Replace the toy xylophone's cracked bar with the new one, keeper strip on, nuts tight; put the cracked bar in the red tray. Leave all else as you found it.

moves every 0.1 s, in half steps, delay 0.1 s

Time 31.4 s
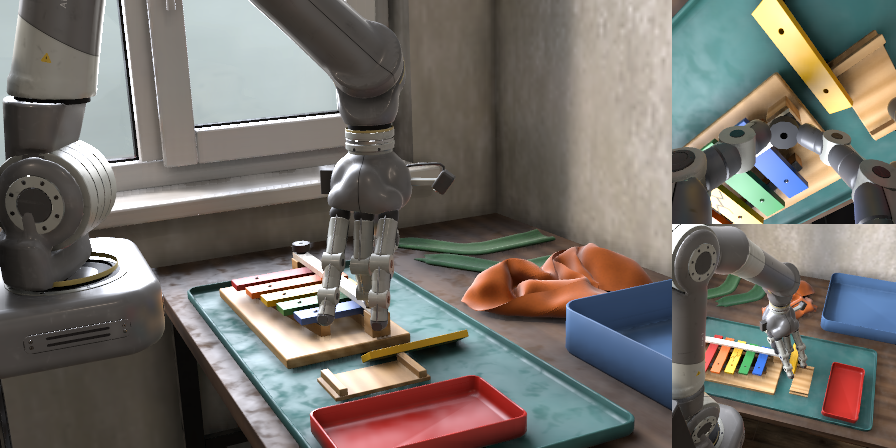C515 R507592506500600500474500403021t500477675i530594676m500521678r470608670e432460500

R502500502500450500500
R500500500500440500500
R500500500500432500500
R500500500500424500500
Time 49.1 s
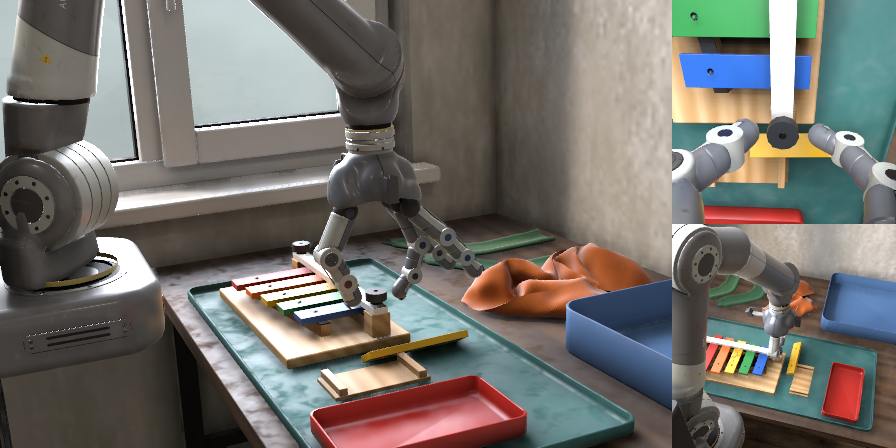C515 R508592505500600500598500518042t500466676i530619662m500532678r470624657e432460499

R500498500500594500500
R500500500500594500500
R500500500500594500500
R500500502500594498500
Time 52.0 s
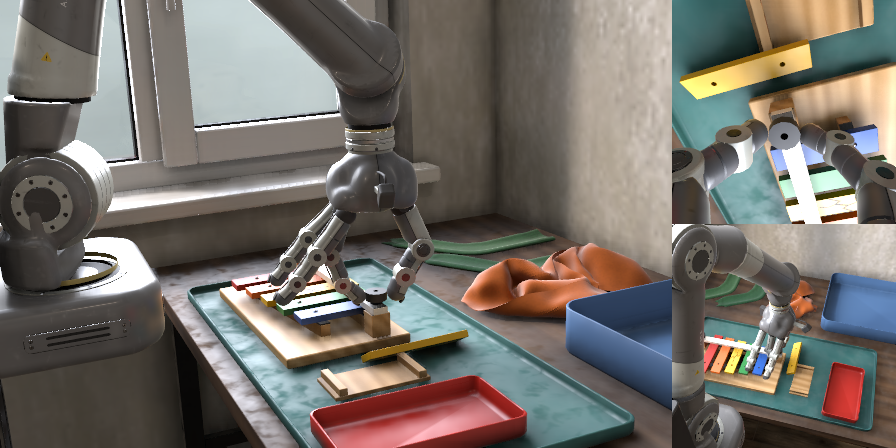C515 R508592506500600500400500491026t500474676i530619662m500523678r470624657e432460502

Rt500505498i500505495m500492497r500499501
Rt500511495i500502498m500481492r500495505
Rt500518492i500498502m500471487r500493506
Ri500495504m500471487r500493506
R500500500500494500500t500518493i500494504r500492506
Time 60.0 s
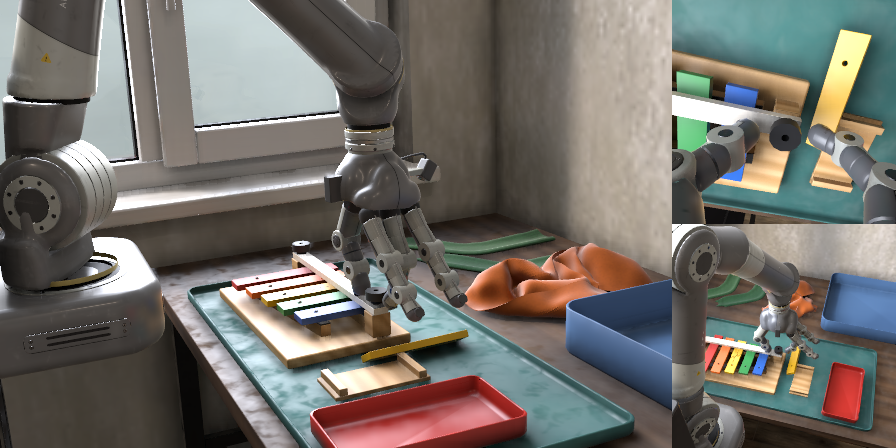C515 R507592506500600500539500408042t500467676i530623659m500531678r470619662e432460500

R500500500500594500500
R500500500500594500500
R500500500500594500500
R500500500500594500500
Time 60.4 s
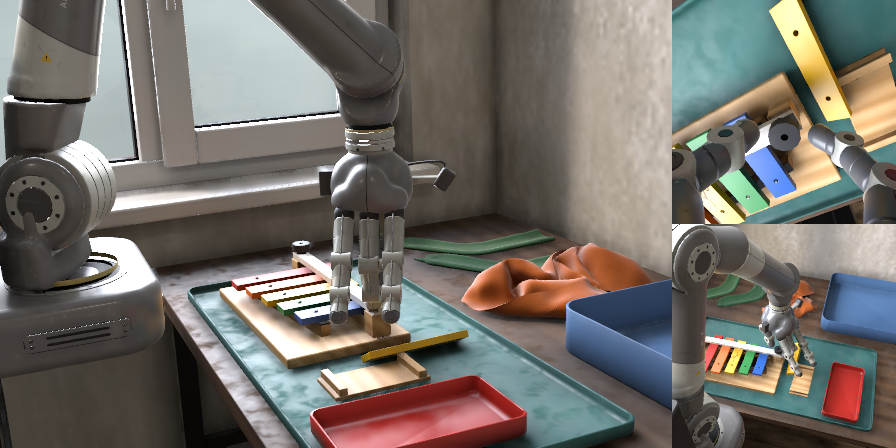C515 R507592506500600500467500405042t500467676i530622659m500531678r470619662e432460501

R502500500500594500500
R500500500500594500500
R500500500500594500500
R500500500500582500500
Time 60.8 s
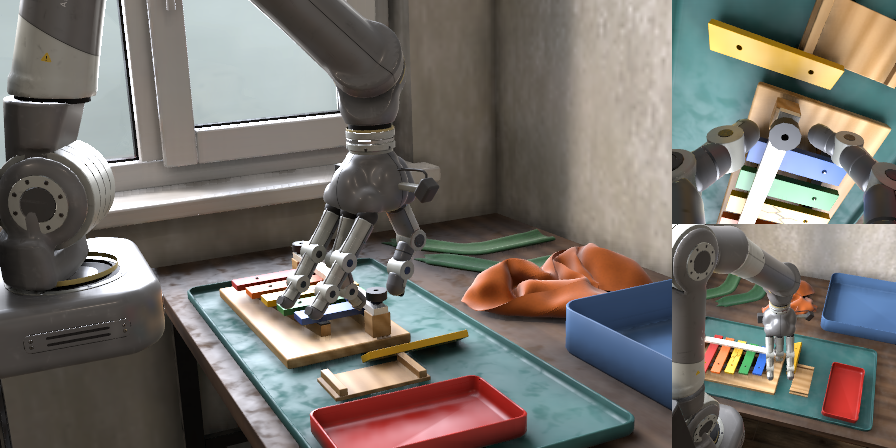C515 R507592506500600501413500451042t500467676i530622659m500531678r470619662e432460501

R500500500498564500500
R500500500498538500500
R500500500500516500500
hold
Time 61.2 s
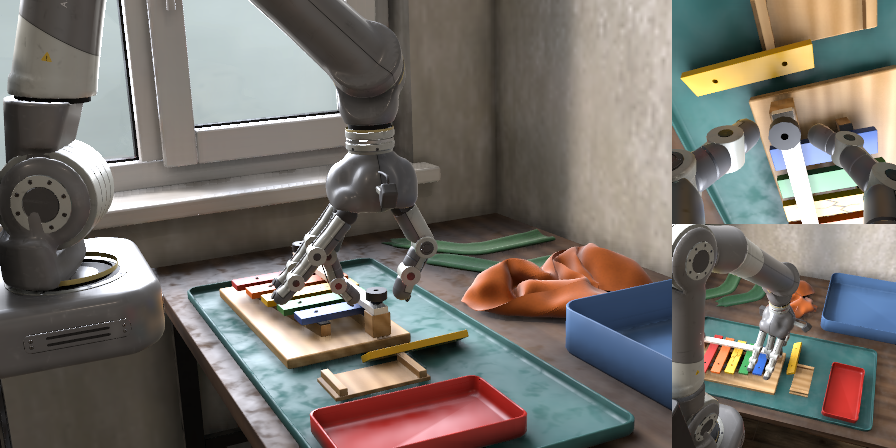C515 R508592506500600500400500491042t500467676i530622659m500531678r470619662e432460502

hold
Rt500505500i500502498m500495500
hold
Rt500505500m500495500
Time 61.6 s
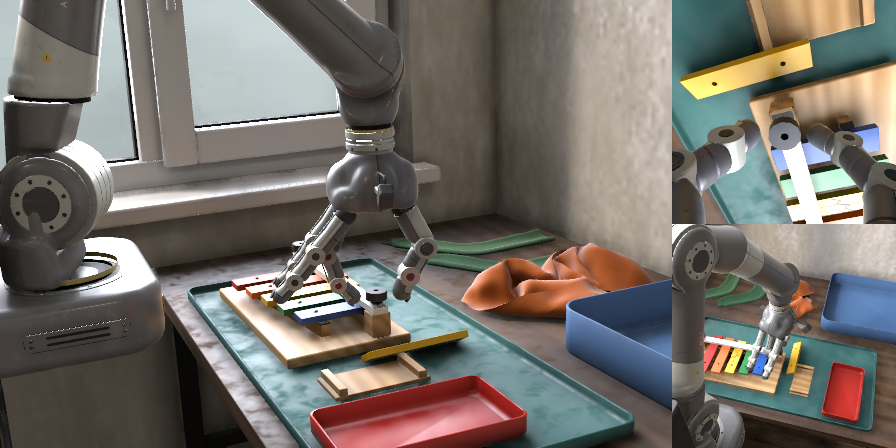C515 R508592507500600500400500491038t500468676i530622660m500529678r470619662e432460501

Rt500505500i500503497m500495500
Rt500505500m500495500
Rt500505500m500495500
Rt500505500m500495500
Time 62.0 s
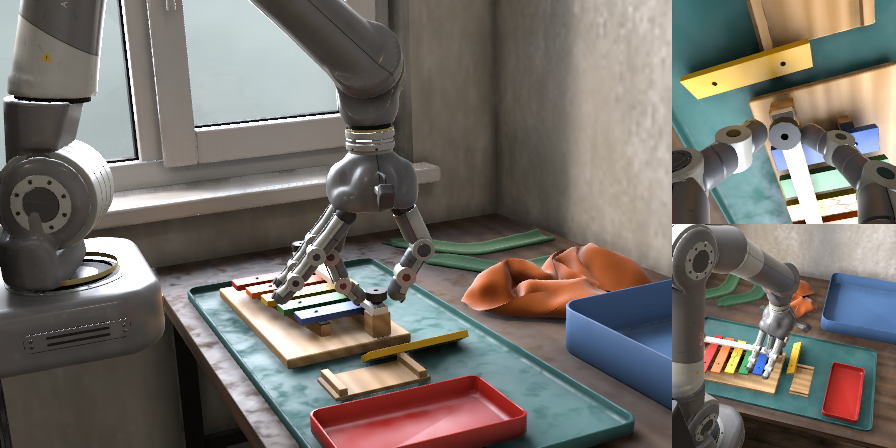C515 R508592507500600500400500491026t500475676i530621660m500524678r470619662e432460502

Rt500502500m500500499
Rt500507498i500502498m500488496r500504496
Rt500513495i500498501m500478491r500501499
R500500498500494500500t500518492i500495504m500470487r500497503
R500498498500478500500i500493505r500495504
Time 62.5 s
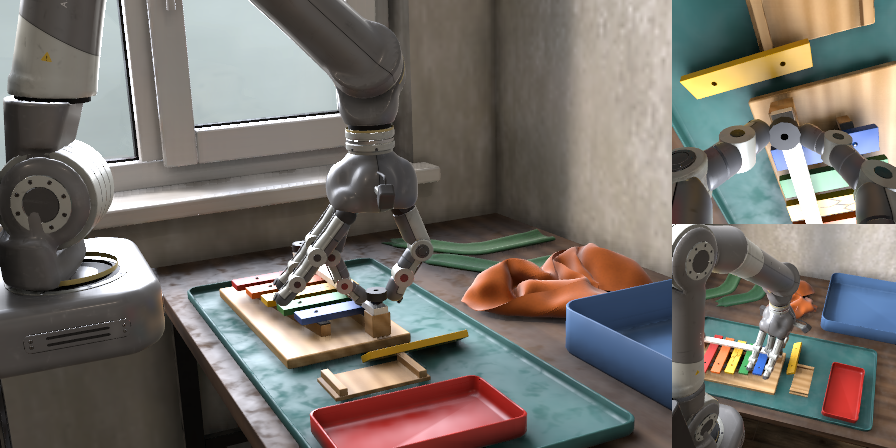C515 R508592506500600500401500489021t500477675i530616665m500521678r470616664e432460501

R500498500500456500500t500518493i500495504r500494504
R500498500500432500500i500497502r500494504
R500498500500414500500r500495503
R500498500500408500500i500499500r500494504
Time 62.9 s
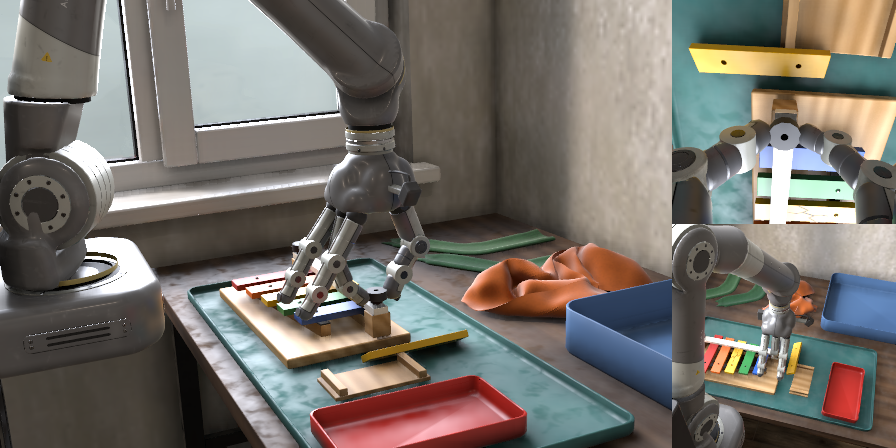C515 R507592506500600500417500444021t500477675i530607671m500521678r470609669e432460501

R500498500500406500500i500501499r500493504
R500500498500406500500
R500500498502408500500
R500498500502408500500r500496502
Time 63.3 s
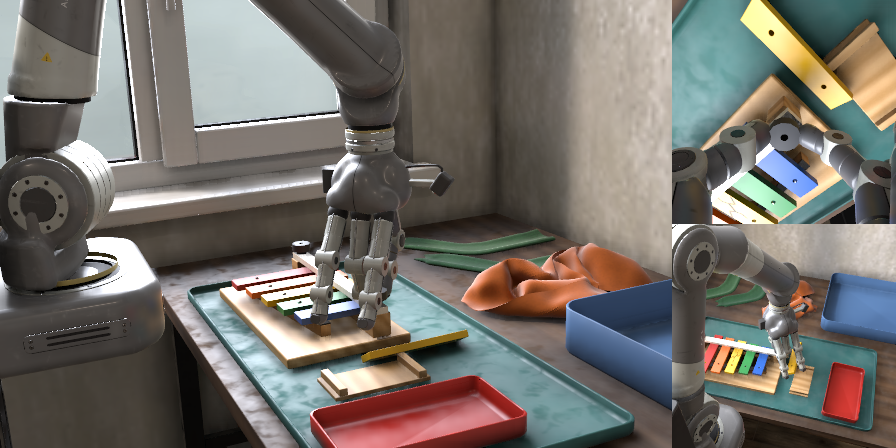C515 R507592506500600500466500406021t500477675i530603673m500521678r470603673e432460501

R500498500500406500500
R500500500500406498500
R500500500500406500500r500497501
R502498500500406500500
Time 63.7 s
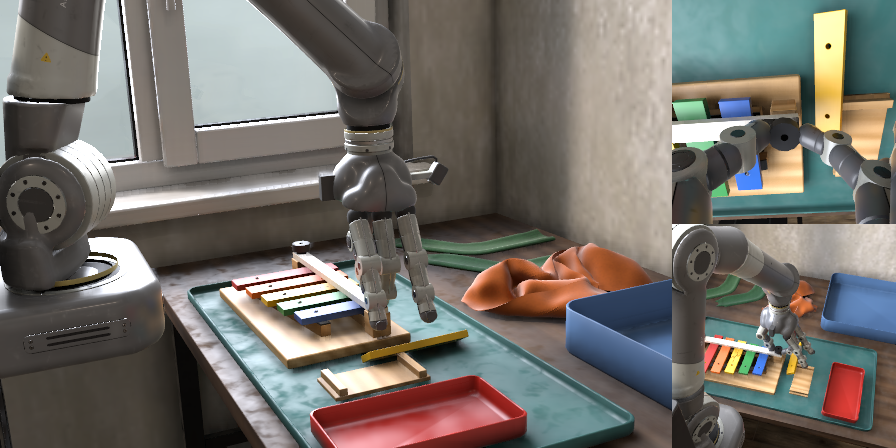C515 R507592506500600500545500411021t500477675i530603673m500521678r470599675e431460501

R502498500500408500500r500497501e501500490
R500498500500408500500r500497501
R500500498500406502500
R500498500500406502500
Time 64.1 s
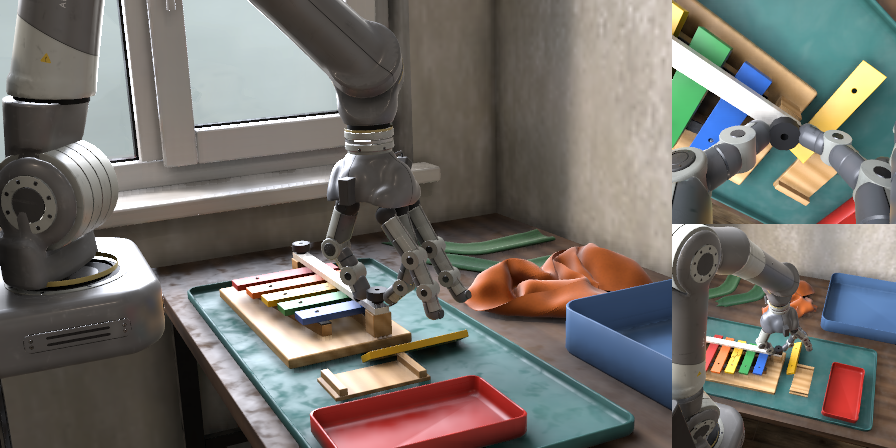C515 R508592506500600500589500454021t500477675i530603673m500521678r470596676e431460499

R498498500502408500500
R498498500502408500500
R500498500500406500500
R500498500500406500500
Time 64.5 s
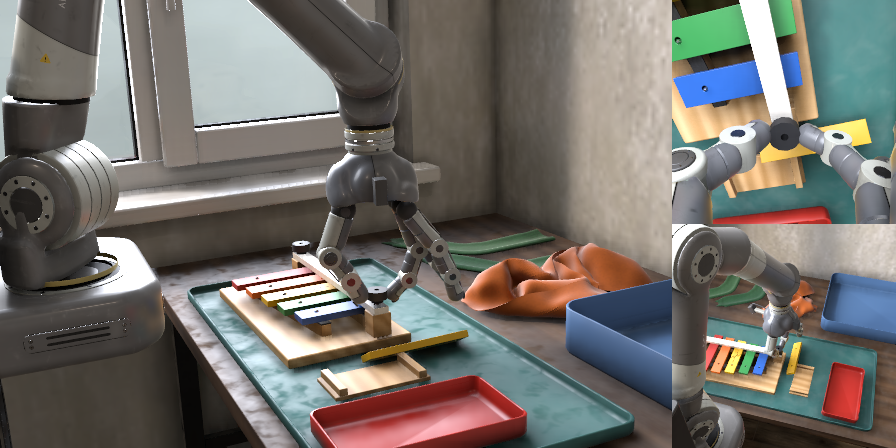C515 R508592505500600500595500532021t500477675i530603673m500521678r470595676e432460499

R500498500500406500500
R500498500500406500500
R500498502498406500500
R500498502498408500500
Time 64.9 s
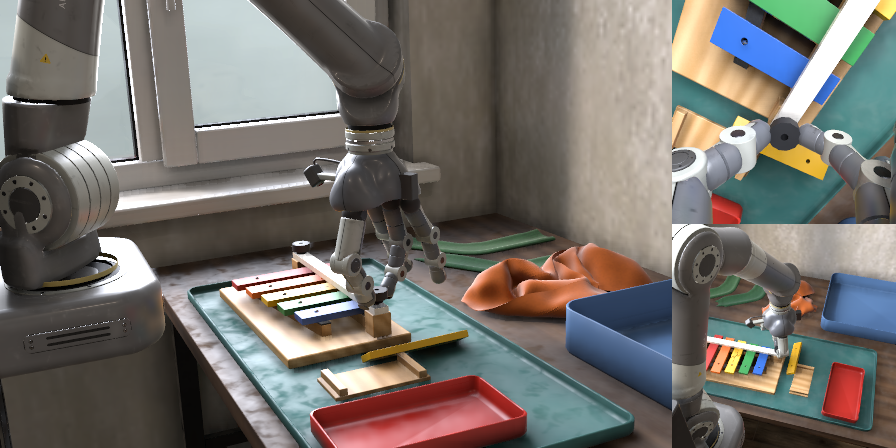C515 R508592506500600500549500587021t500477675i530603673m500521678r470595676e432460498

R498498500500408502500
R498498500500406502500
R498498500500406500500
R498498500500408500500
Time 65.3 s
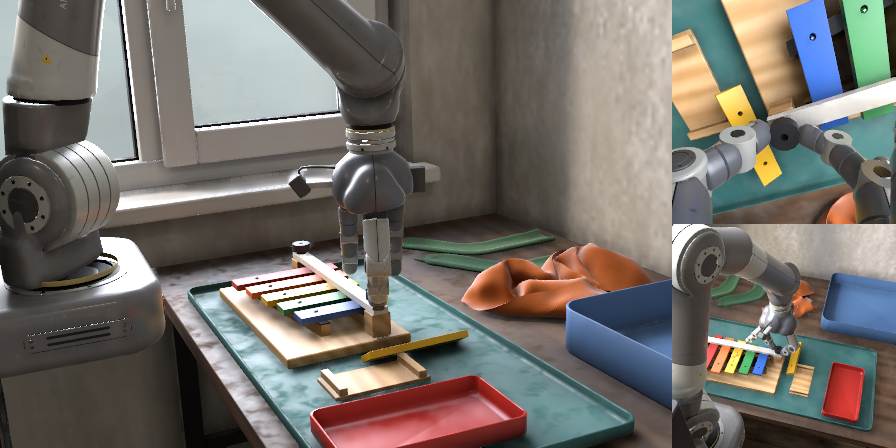C515 R508592506500600500480500598021t500477675i530603673m500521678r470595676e432460498

R500498500500406500500
R500498500500406500500
R500498500500412498500
R500498500500430498500
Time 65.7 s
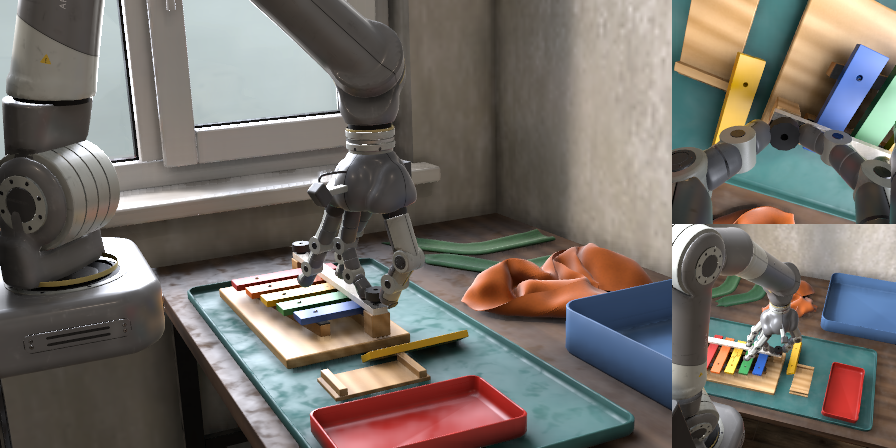C515 R508592506500600500427500568021t500477675i530603673m500521678r470595676e432460497

R500498500500450500500
R500496500500474500500
hold
R500496500
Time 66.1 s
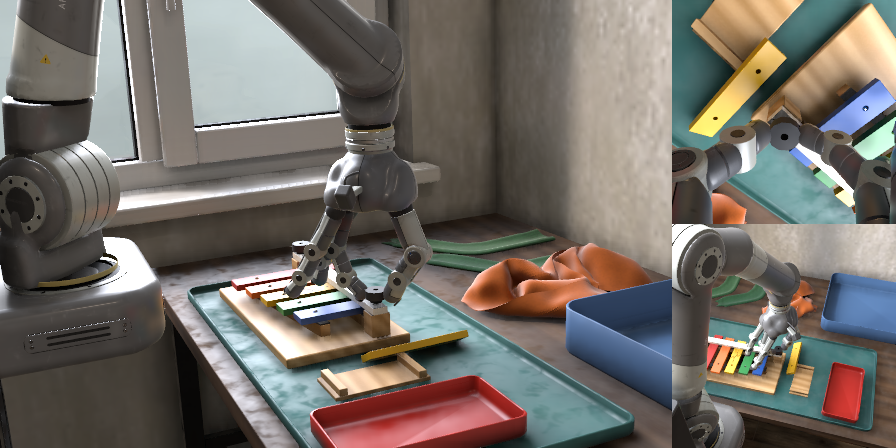C515 R508592506500600500409500542021t500477675i530603673m500521678r470595676e432460497

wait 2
R500498500
R500500500t500514495i500504498m500478492
Rt500505499i500501499m500492498
Rt500499500i500500499m500501500
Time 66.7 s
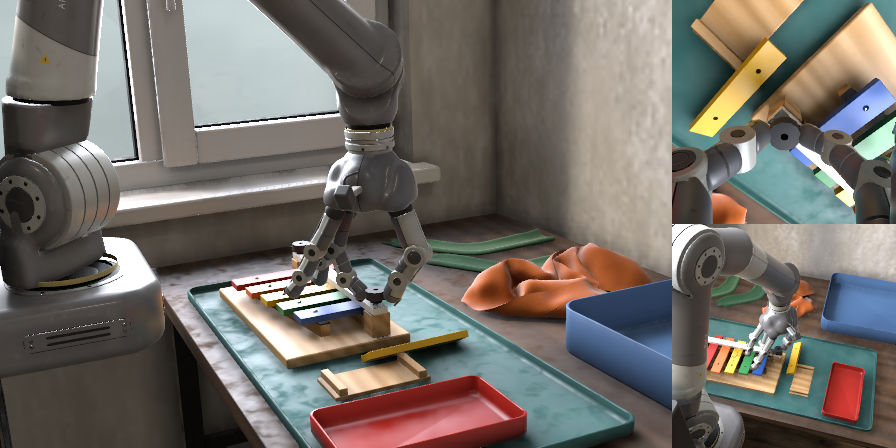C515 R508592506500600500409500542021t500477675i530605673m500521678r470595676e432460497

Rt500498500i500499501m500502500
Rt500497500i500496503m500503500
Rt500496500i500498502m500503500
Rt500492500i500510493m500507500r500514493
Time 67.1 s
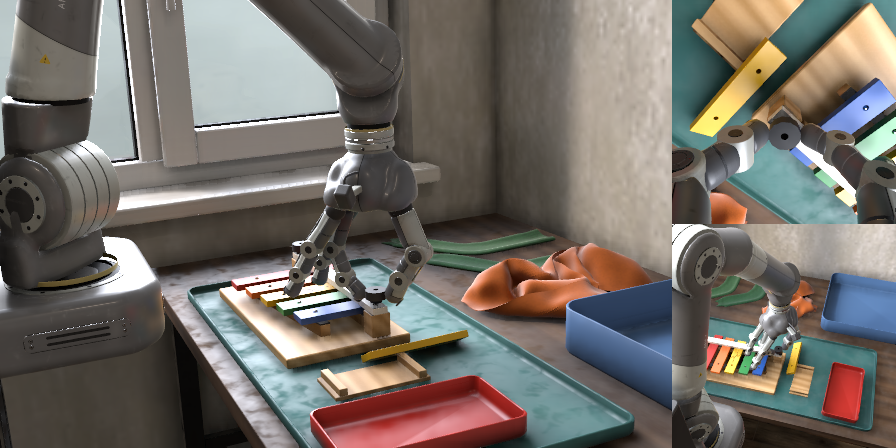C515 R508591506500600500409500542027t500474676i530603674m500525678r470595676e431460497

Ri500511493r500520489
Ri500516488r500522486
Ri500511492r500515489
R500500500500502500500i500508494r500511491
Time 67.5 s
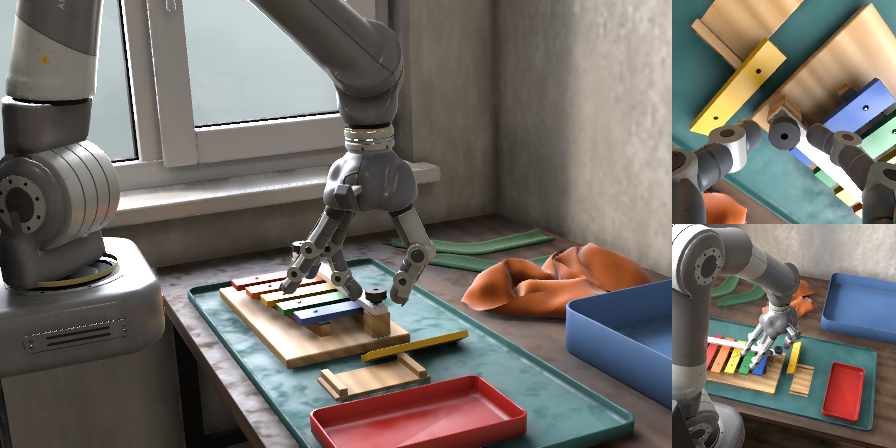C515 R508591506500600500409500542040t500467676i530614666m500531678r470615665e431460497

R500500500500520500500i500508493
R500500500500544500500r500504497
R500500500500568500500i500505496r500502498
R500500500500586500500i500505496r500501499
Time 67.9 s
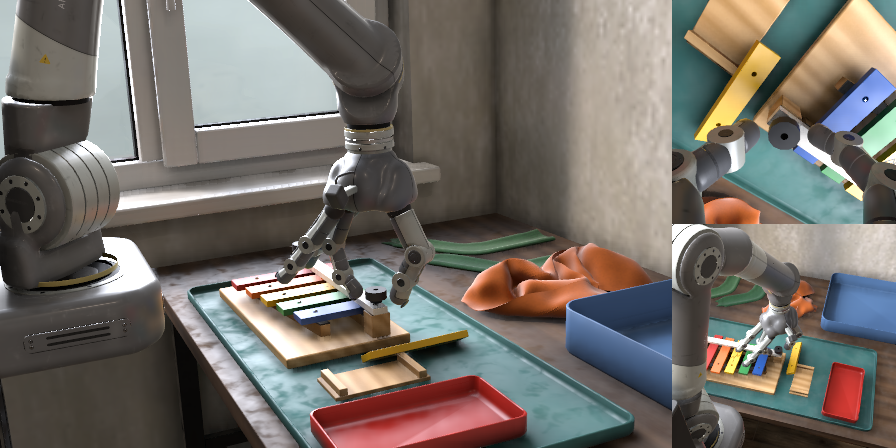C515 R508592506500600500422500562041t500467676i530620661m500531678r470624657e431460498

R500500500500594500500
R500500500500596502500
R500500500500594502500
R500500500500594500500
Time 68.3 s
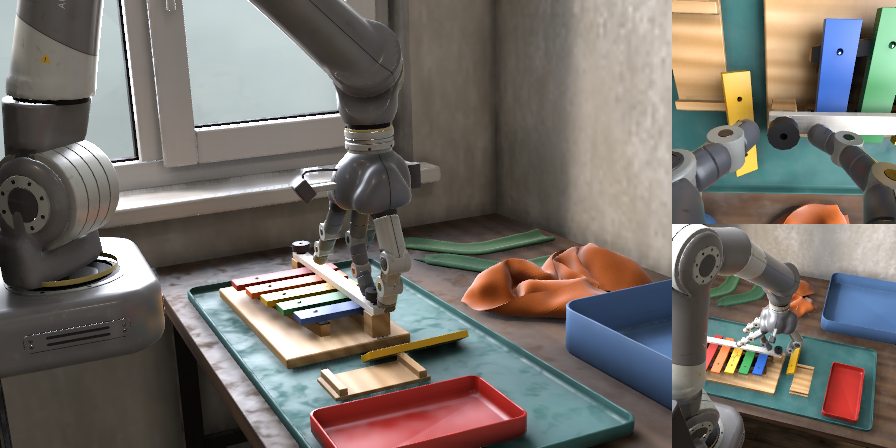C515 R508592506500600500482500598041t500467676i530623658m500531678r470624657e432460498

R500500500500594500500
R500500500500594500500
R500500500500594500500
R500500500500594500500
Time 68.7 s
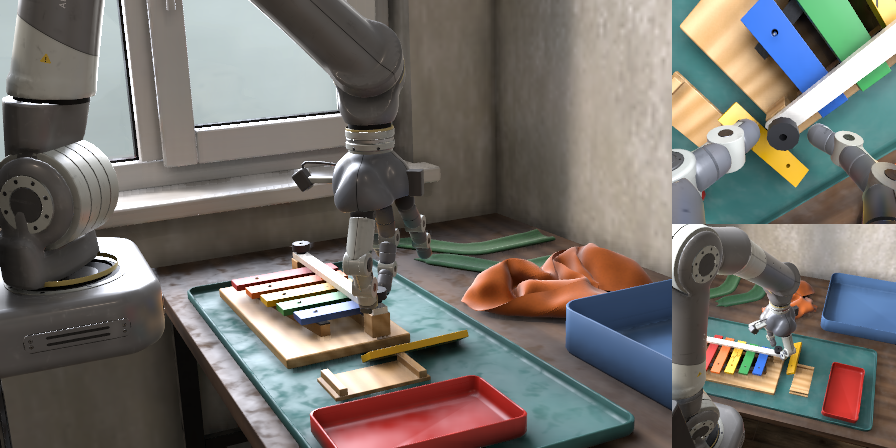C515 R508592506500600500552500585041t500467676i530623658m500531678r470624657e432460499

R500500500500594500500
R500500500500594500500
R500498502500594500500
R500498500500596500500
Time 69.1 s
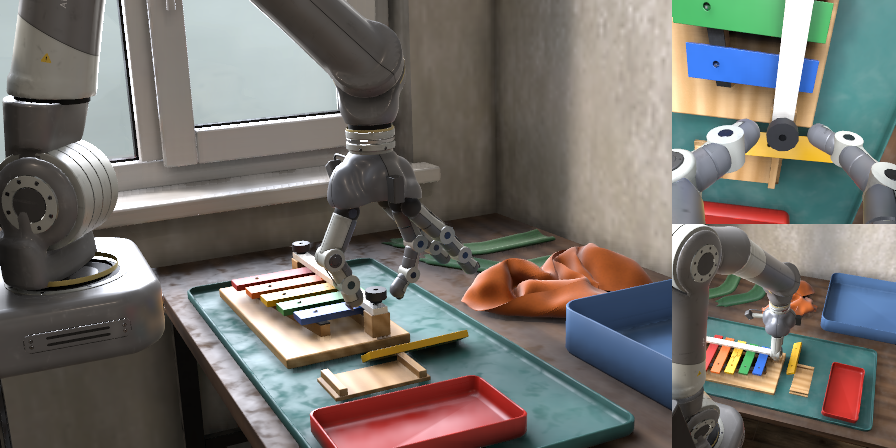C515 R508592506500600500593500538041t500467676i530623658m500531678r470624657e432460499

R500500500500596500500
R500500500500594500500
R498500500500594500500
R498500500500594500500
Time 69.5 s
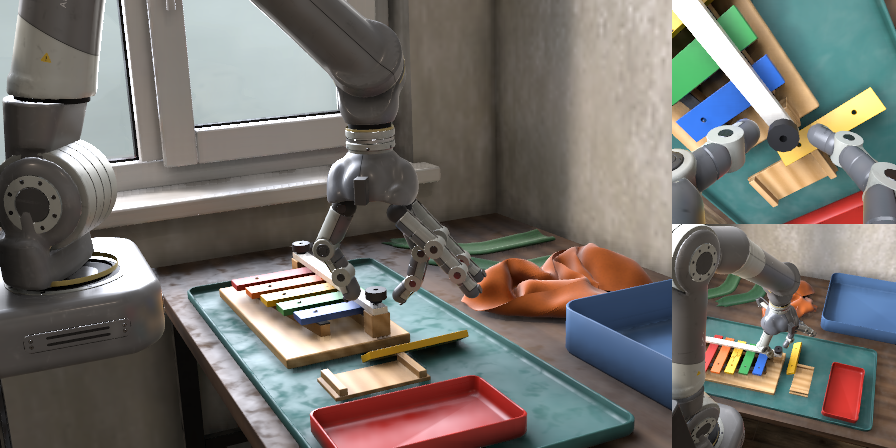C515 R507592506499600500590501457041t500467676i530623658m500531678r470624657e431460500

R500500500500594500500
R500500500500594500500e498500494
R500500500500594500500
R500500498500594500500
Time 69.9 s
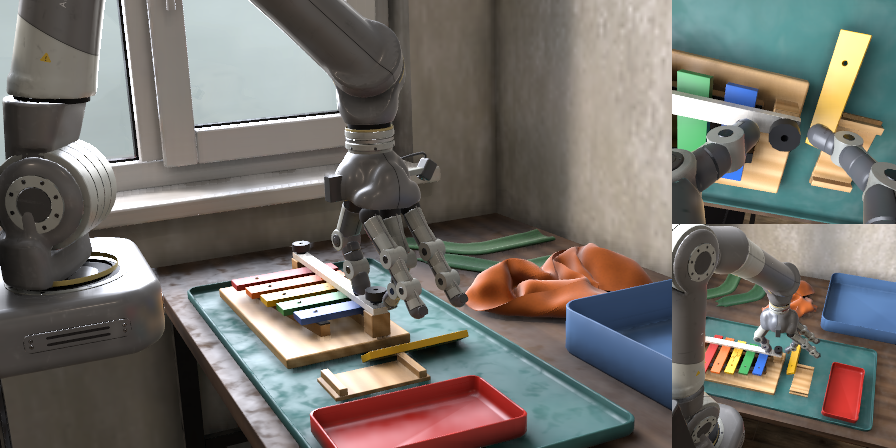C515 R507592506500600501539501408041t500467676i530623658m500531678r470624657e431460500

R500500502500594500500
R500500502498594500500
R500500500498594500500
R500500500500594500500
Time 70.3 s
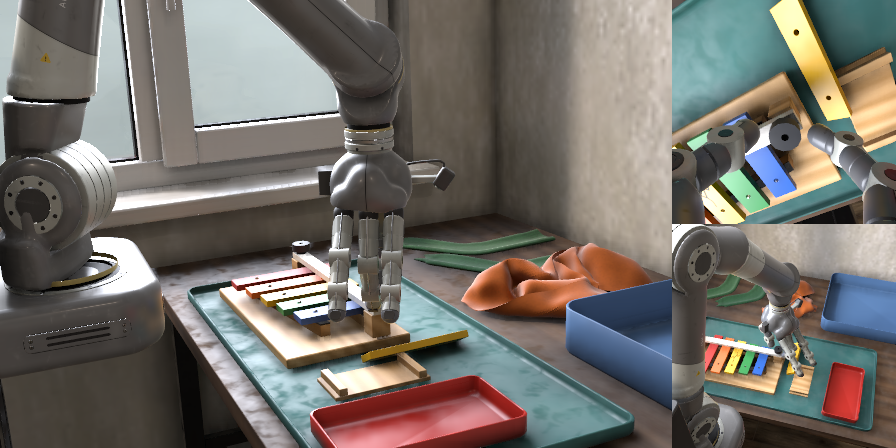C515 R507592506500600500468500405041t500467676i530623658m500531678r470624657e431460500

R500500500500596500500
R502500500500594500500
R502500500500594500500
R500500500500582500500
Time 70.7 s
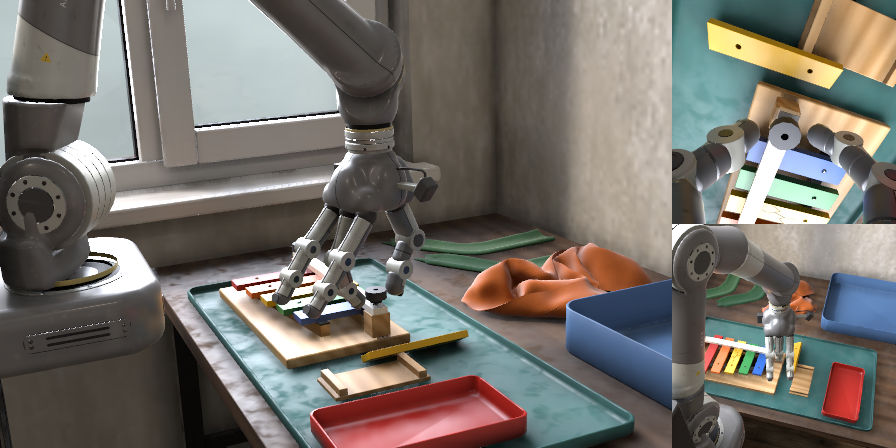C515 R508592506500600500413500451041t500467676i530623658m500531678r470624657e432460501

R500498500500564500500
R500500500500538500500
R500500500500514500500
hold
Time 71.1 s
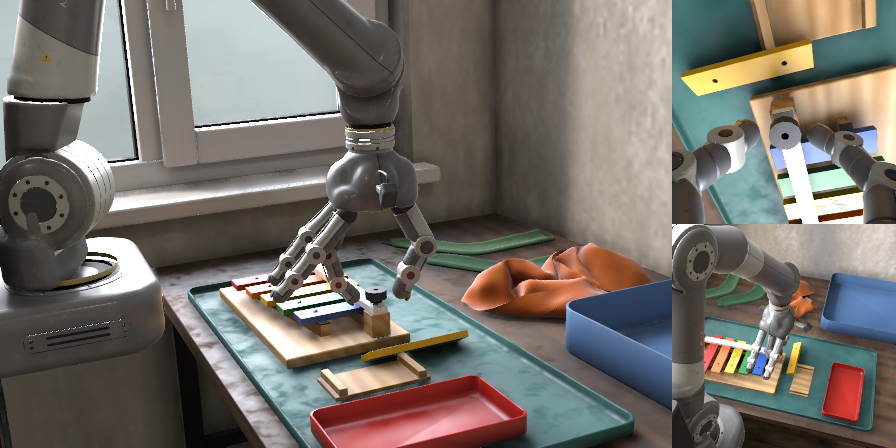C515 R508592506500600500400500491041t500467676i530623658m500531678r470624657e431460501

hold
Rt500501500m500499500
Rt500505500m500495500
hold
Rt500505500m500495500
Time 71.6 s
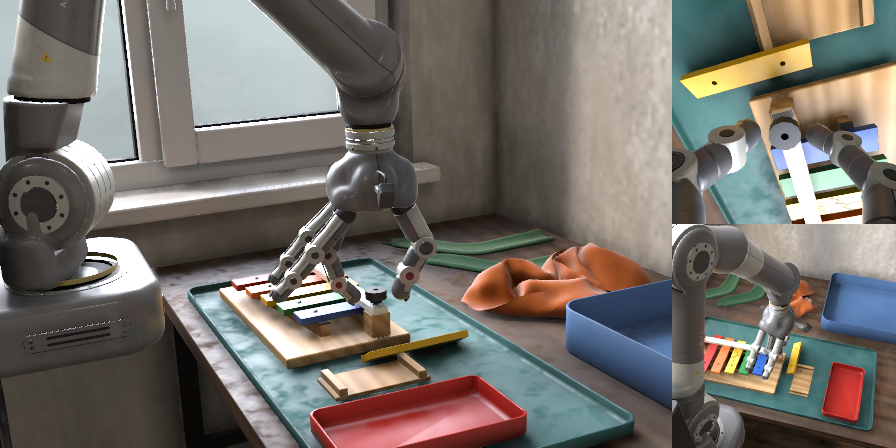C515 R508592506500600500400500490037t500469676i530623658m500529678r470624657e431460501

Rt500505500m500494500
Rt500505500m500495500
Rt500505500m500494500
Rt500505500m500499500
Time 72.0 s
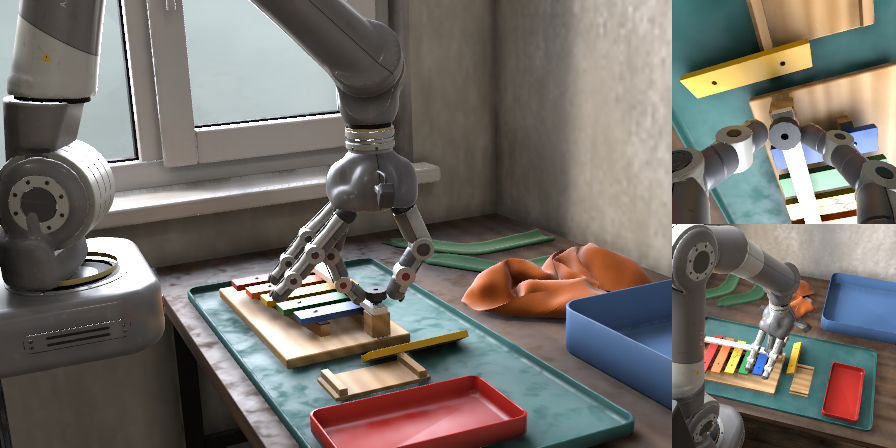C515 R508592506500600500400500490026t500474676i530623658m500523679r470624657e431460501

Rt500501500m500497499
Rt500507497i500499500m500486495r500497503
Rt500514494i500496504m500475490r500494505
Rt500518492i500492506m500470486r500493506
Ri500492506m500471487r500492506
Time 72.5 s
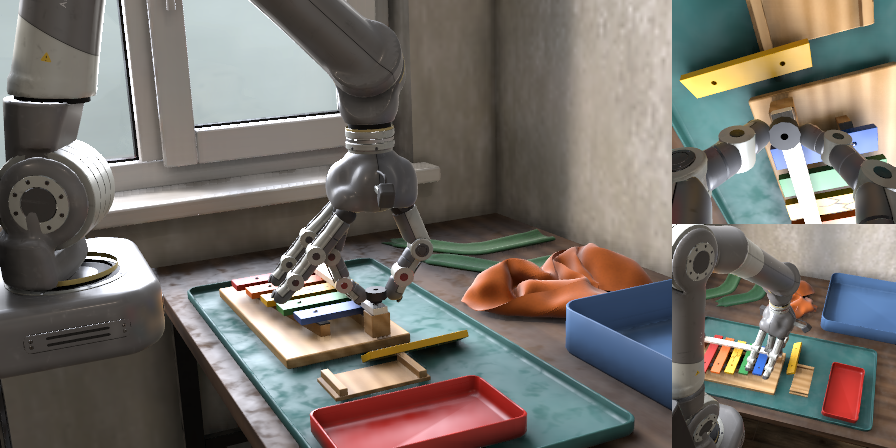C515 R508592506500600500400500490022t500477675i530619662m500521678r470621660e432460501

R500498500500488500500t500518493i500492506m500471487r500492506
R500498500500468500500i500492505r500492506
R500498500500444498500i500492505r500492505
R500498500500422498500i500494504r500492505
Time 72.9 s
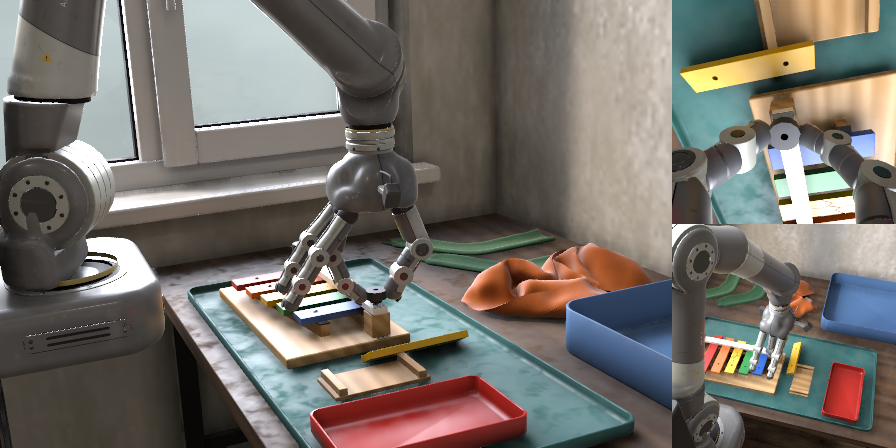C515 R507592506500600500404500474021t500477675i530609669m500521678r470611667e431460501

R500498500500410500500i500493504r500492505
R502498498500408500500r500492505
R502498498500406500500i500497502r500492504
R500498500500406500500i500497501r500494503
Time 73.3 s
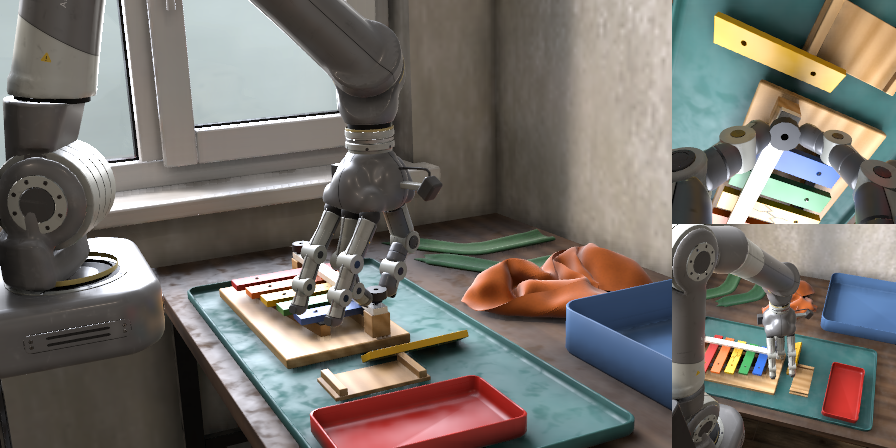C515 R507591506500600500442500419021t500477675i530601674m500521678r470602673e431460501

R500500500500406500500
R500500500500406500500i500499500r500496502
R500500500500408500500i500497501
R502500500500408500500i500496502
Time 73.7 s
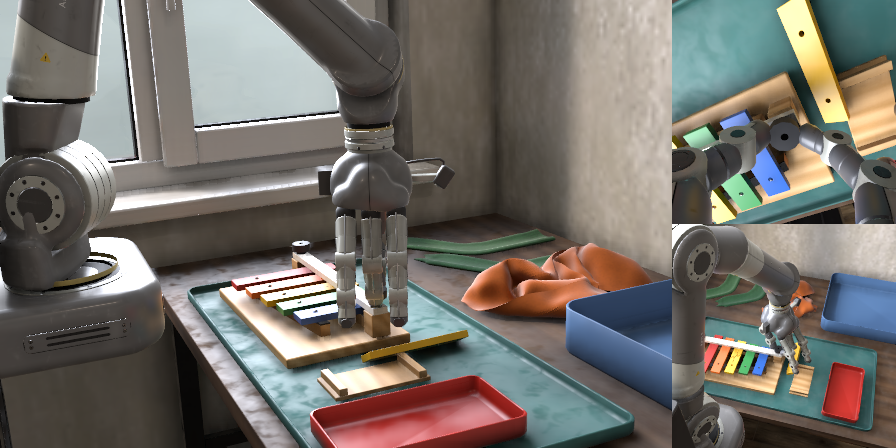C515 R507591506500600500501500400021t500477675i530599675m500521678r470597675e431460501

R502500500500406500500
R502500500500406500500
R502500500500408500500
R502500500500406500500
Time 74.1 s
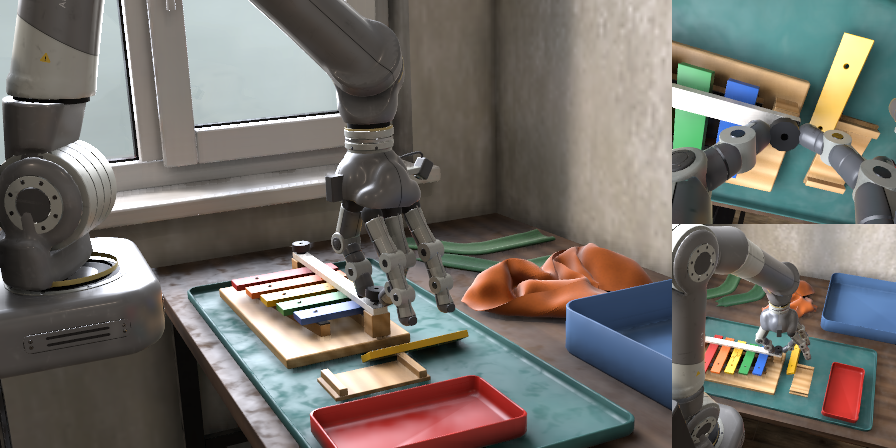C515 R507591506500600500573500432021t500477675i530595676m500521678r470595676e431460500

R502500500500406500500
R500500502500408500500
R500500502500408500500
R500500502500406500500
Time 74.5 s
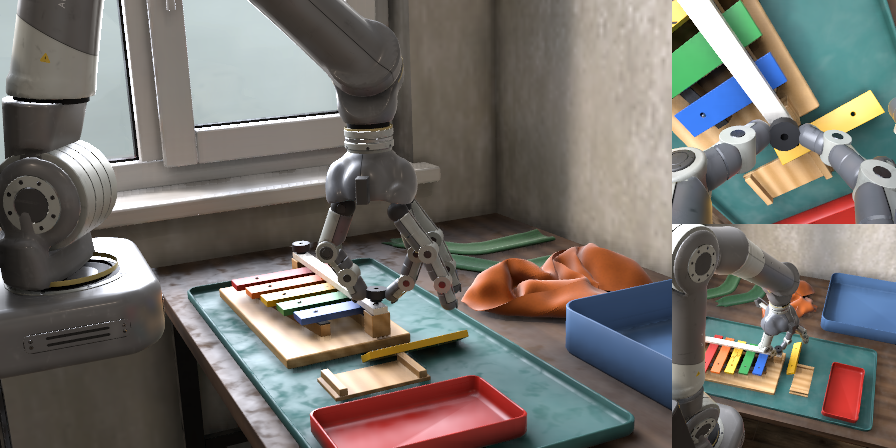C515 R507591506500600500600500497021t500477675i530595676m500521678r470595677e431460500

R502500500500406502500
R502500500500408502500
R500500502500408500500
R500500502500406500500e499500490
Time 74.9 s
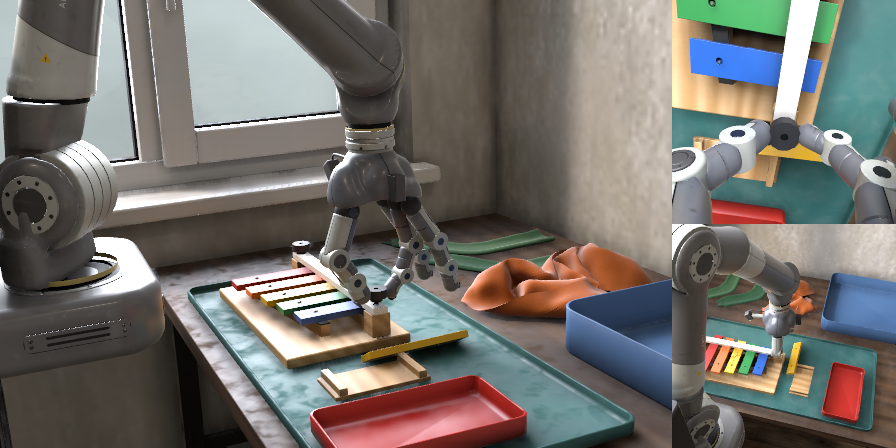C515 R508591506500600500577501563021t500477675i530595676m500521678r470595677e431460499

R500500500500406500500
R500500500500406500500
R498498502500406500500
R498498500500408500500
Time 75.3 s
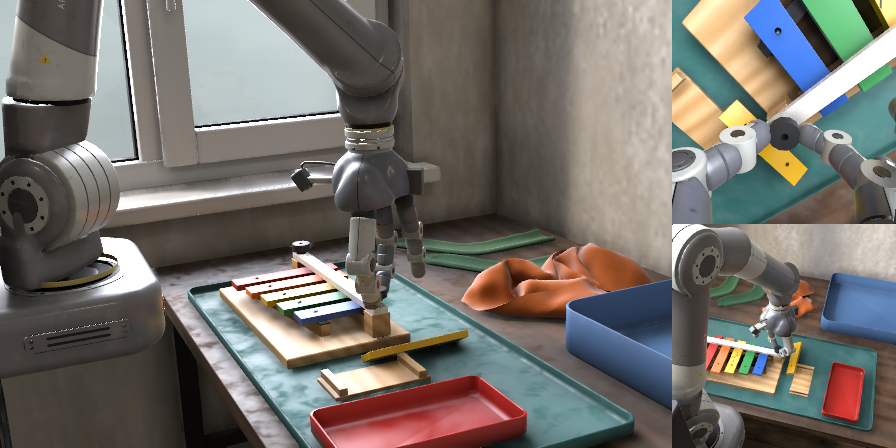C515 R508591506500600500516500599021t500477675i530595676m500521678r470595677e431460498

R500500500500408502500
R500502500500406500500
R502500500500406500500
R500498500500408500500
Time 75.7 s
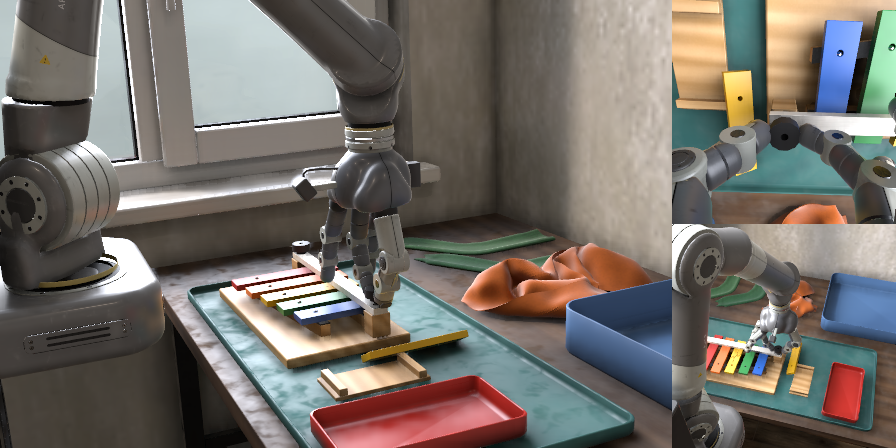C515 R508591506500600500447500585021t500477675i530595676m500521678r470595677e431460498

R500500500500420500500
R500500500500438500500
R500498500500462500500
R502498500
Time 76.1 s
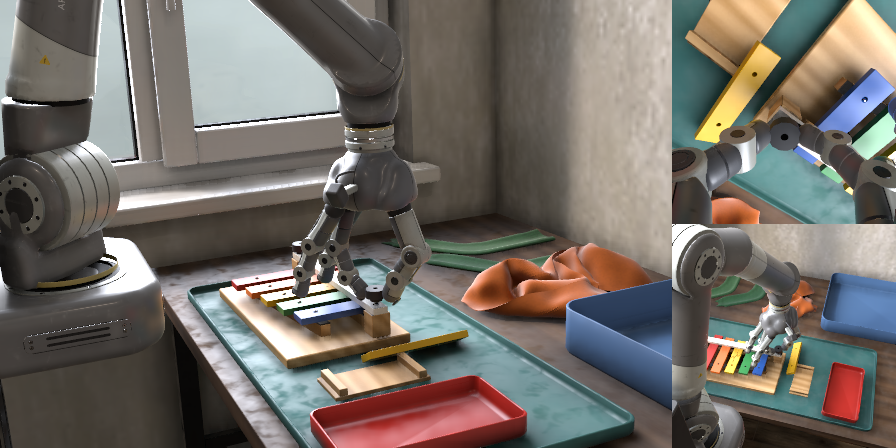C515 R508591506500600500410500544021t500477675i530595676m500521678r470595677e431460497

hold
hold
R500496500
R500494500
